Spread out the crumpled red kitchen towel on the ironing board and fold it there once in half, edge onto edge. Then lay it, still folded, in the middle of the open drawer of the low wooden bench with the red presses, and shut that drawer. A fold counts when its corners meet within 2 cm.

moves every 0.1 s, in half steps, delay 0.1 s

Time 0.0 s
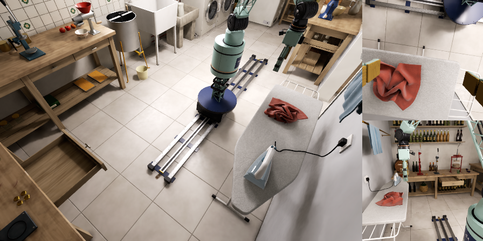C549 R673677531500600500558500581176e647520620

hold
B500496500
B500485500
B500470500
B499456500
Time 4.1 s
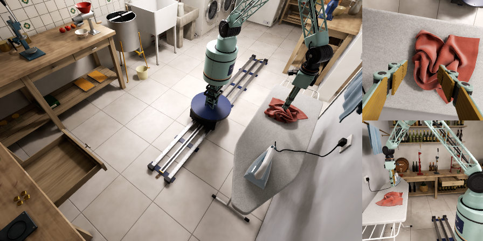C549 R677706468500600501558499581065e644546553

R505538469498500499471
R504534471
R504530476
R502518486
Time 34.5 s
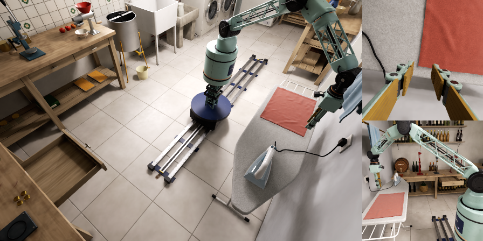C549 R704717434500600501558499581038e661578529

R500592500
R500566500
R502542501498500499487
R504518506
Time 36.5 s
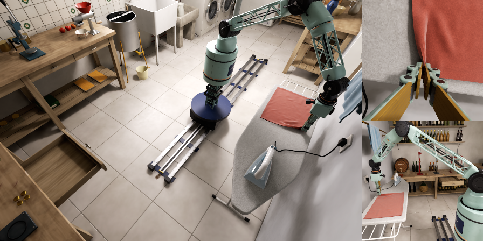C549 R710733441504600495558501581004e665578531

R553444579481498494500
R556454583480498496500
R559462584479498498500
R560476583481498503500
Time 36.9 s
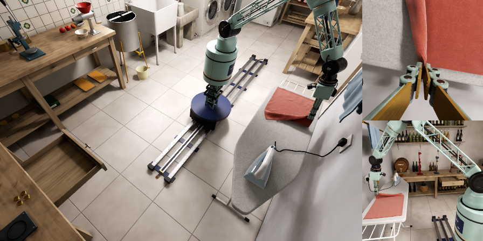C549 R721721458510597480558511581004e668559550

R561494581485500509500
R560508578487500510500
R558512577487500510500
R556514577485500509500
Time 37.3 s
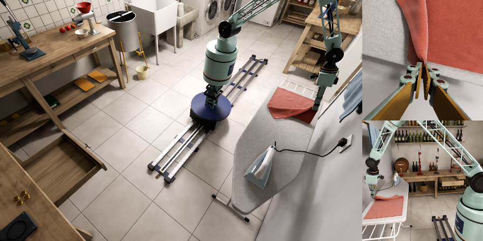C549 R733718475507594467557523579004e677552565

R558518577485500509500
R556522577484500511500
R553526573487500510500
R551530568487500510500
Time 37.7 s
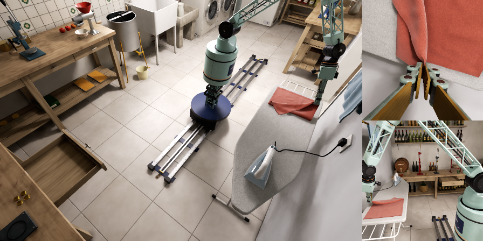C549 R744721489502591459555534577004e691553576

R550532565488500508500
R550532565488500508500
R544532560490500509500
R534532547493500506500
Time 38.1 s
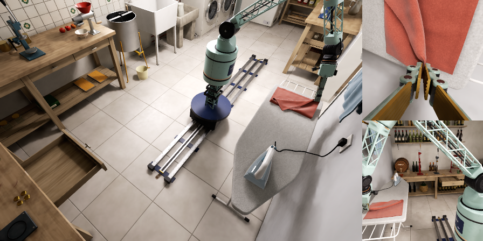C549 R755727504496587450552544573004e705558586

R523530532497500503500
R513524516
R506512507
hold
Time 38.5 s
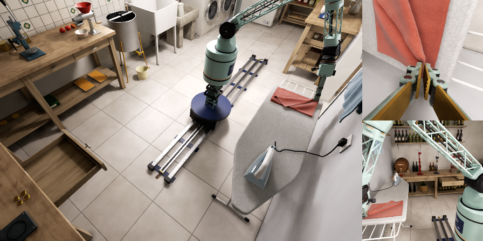C549 R762735513493584446551550570004e714564590

R500500500
hold
hold
R500500500500500500512
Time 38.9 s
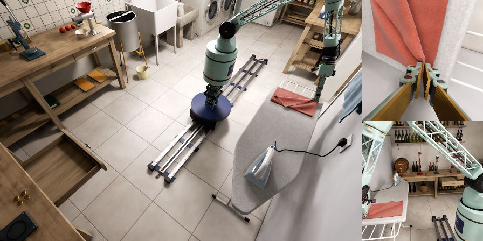C549 R762735513493584446551549571004e713564590

hold
hold
hold
R501494503500500500518
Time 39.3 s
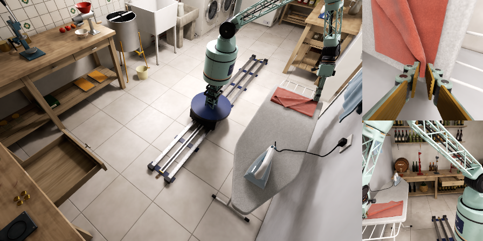C549 R762735513493584447551549571016e713564590

R505478509
R504454515500500500529
R492428523
R474414524502500501532
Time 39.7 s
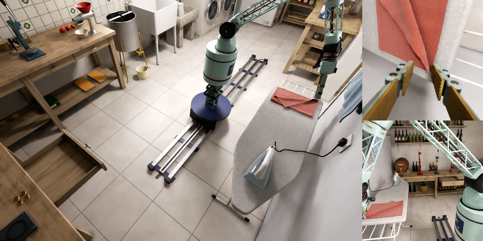C549 R763728516494584446551549571050e712560593

R456412522504500500500
R440426513512502498534
R419442506522504499500
R408456502531506498535
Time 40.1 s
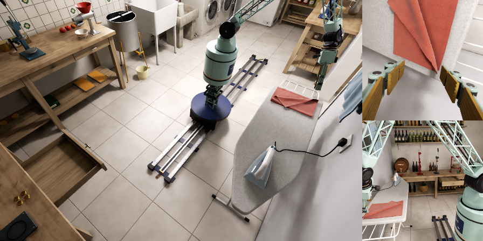C549 R752711520495587450551545573092e698546599

R403462497536506498500
R403462497537506496535
R403464497537504496500
R400462498537504496534
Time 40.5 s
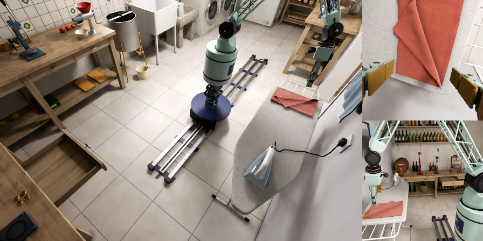C549 R732703520497596471555526580136e678534595

R402464499536506498500
R411466499534506497525
R429472498528504497500
R451482498520502500500
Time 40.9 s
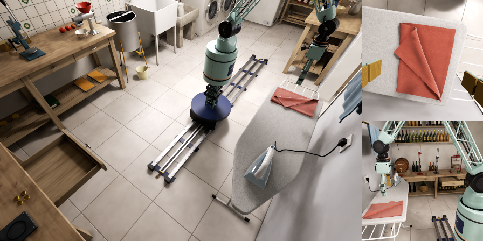C549 R713695520500600493558505582176e660528591

R476494500
hold
hold
hold
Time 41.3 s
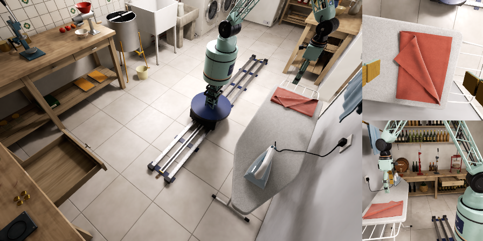C549 R708693520501600499558500582176e655528589

R495514487504498500482
R490528474508496497460
R486540461509496495500
R484542461509496493460
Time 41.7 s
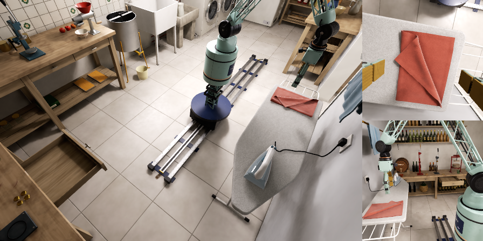C549 R707697516501600503556497583155e656530584

R483542458508494492466
R484542456507494494460
R484540461507494494472
R486542461507494494465
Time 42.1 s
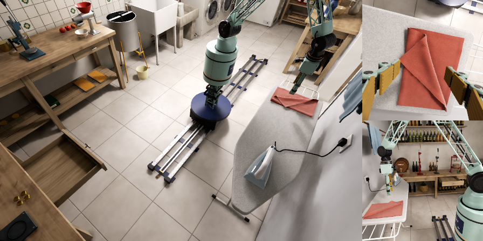C549 R704706508505599510552488584097e656537571

R484544461507494494500
R485542459507496494466
R486544461509496495500
R485544463507494494477
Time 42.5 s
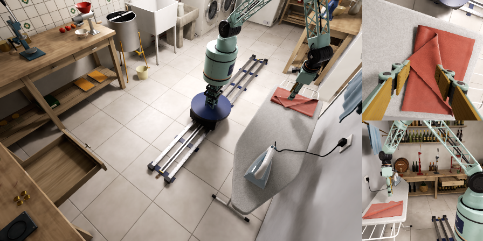C549 R700715499509598517548481585053e656546559

R489552469505496493500
R490558478504498495500
R497564488
R499564497
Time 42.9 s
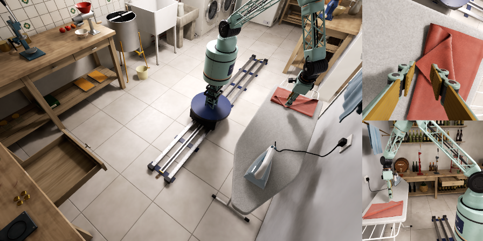C549 R698727493511597523545475586037e656556547

R499552502496500500500
R500534500496500500487
R500516500
hold
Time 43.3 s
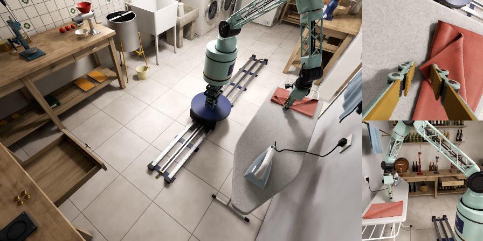C549 R698736493511597522545475586033e658562541

R500500500
R500500500500500500490
R500502500500500500490
R500502500500500500492
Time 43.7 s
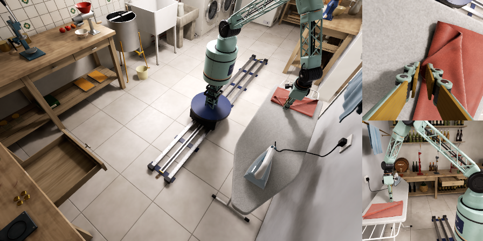C549 R698737493511597522545476586014e658562541

R500500500500500500493
hold
R500500500500500500495
hold
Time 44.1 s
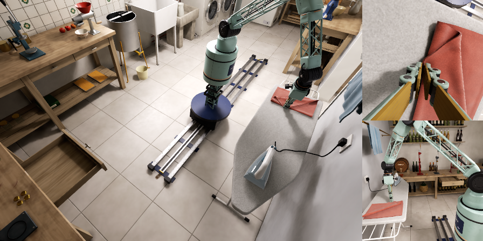C549 R698737493511597522545475586003e658562541

hold
hold
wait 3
R500484509497498501500
R504464521494494504500
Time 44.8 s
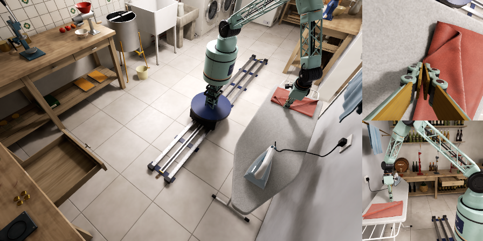C549 R698737493511597522545475586002e658562541

R506440535488488508500
R510432548484484511500
R510438557483480514500
R513452560480478515500
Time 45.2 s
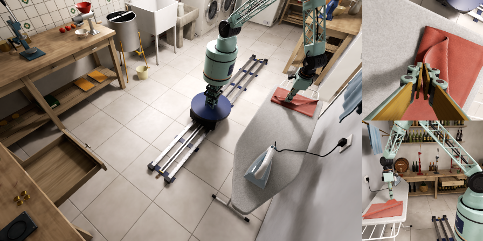C549 R699726500507599515539484590002e659551553

R514466563479476517500
R513472566478476516500
R514484569478476516500
R512494573478476516500
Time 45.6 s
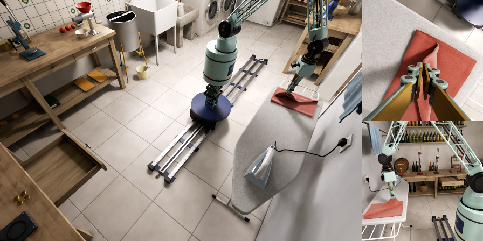C549 R702717515494600496522505597002e664540572

R514506574478476516500
R514516574478476516500
R512524573480478515500
R511526570481480514500
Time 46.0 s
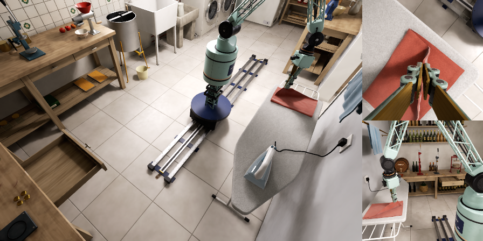C549 R705718528486597480506521598002e673535588

R512532568482480512500
R513540571484482511500
R512544568486484512500
R509542560487486510500
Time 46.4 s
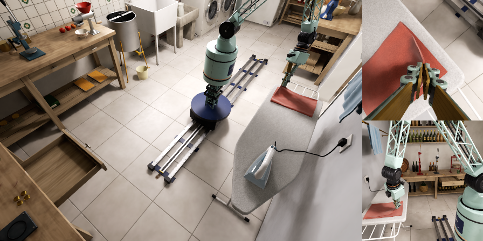C549 R708727545481591463488535593002e686538598

R507538544493490506500
R503534528
R501522513
hold
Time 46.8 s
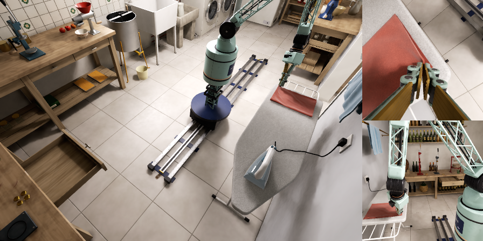C549 R709733553480588457481540590002e700545604

R498500499
hold
hold
R500500500498500499500
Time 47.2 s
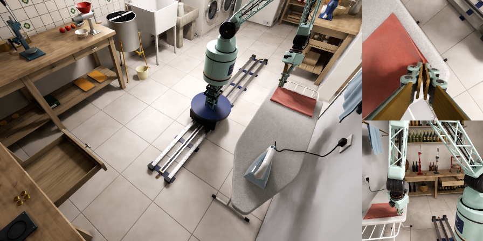C549 R709735554480589458481538590002e700545603

R500500500498500499516
hold
hold
hold
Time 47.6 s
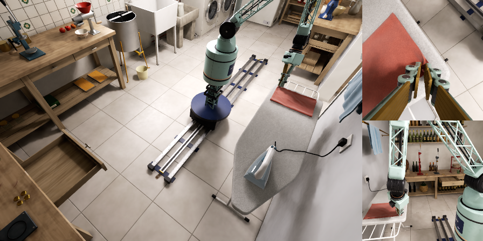C549 R709735554481588458481539590016e700545603

hold
hold
R501494503500500500520
R499472513
R497446518500500500534
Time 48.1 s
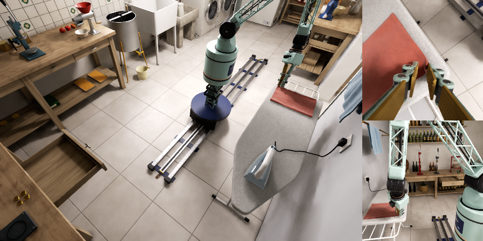C549 R709735554481588457481539590021e700545603

R496414514
R498404499502504501534
R498416484506512496500
R500438470510520491526
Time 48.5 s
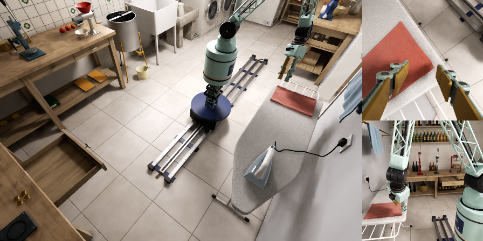C549 R709721556481588457481540590065e687533612

R499456458514526488500
R500466454514530487524
R500472450514532487500
R500474450513532486524
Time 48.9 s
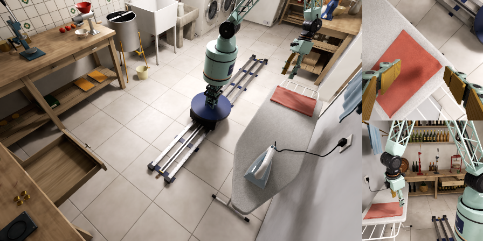C549 R708708550482593467498533594101e673527608

R497472451513532484500
R497472451513532484524
R498472449513532484500
R500474450513532484525
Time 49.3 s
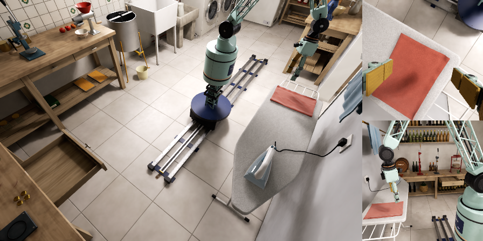C549 R708702538487598483527520594140e665526601

R500474450513530484500
R499474452513528486520
R499476456512526488500
R499482467509520489500
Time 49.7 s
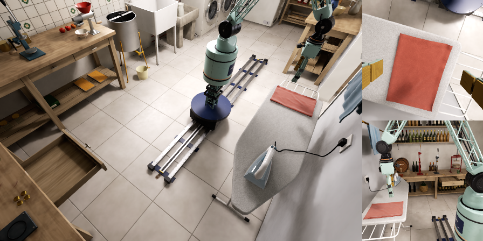C549 R708696528495600496550506587173e658527593

R498492484505512493500
R498498495
hold
hold
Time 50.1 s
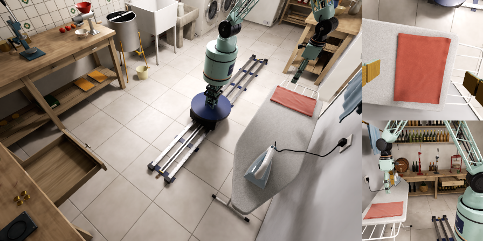C549 R708693523500600501559499581176e655527590

hold
R511506494497510501492
R521512487500524500481
R529516482500532500500
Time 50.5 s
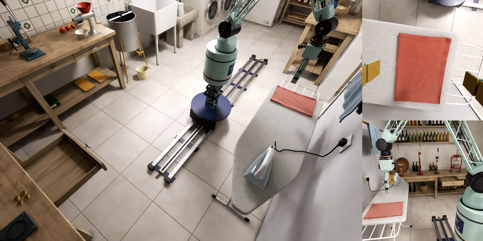C549 R708694523500600500561500580176e656527590

R528518480500534500480
R532516481500534500500
R532518481498534499487
R532518481498536499500
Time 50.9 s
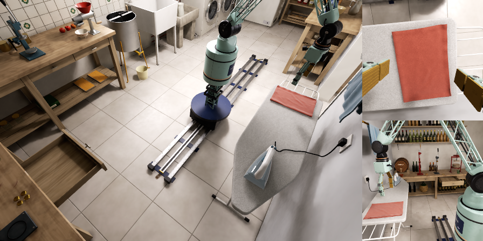C549 R715697519499600501578500562146e661531585

R529516482498536499487
R531518479499534497500
R532518481499534497488
R532516481499536497500
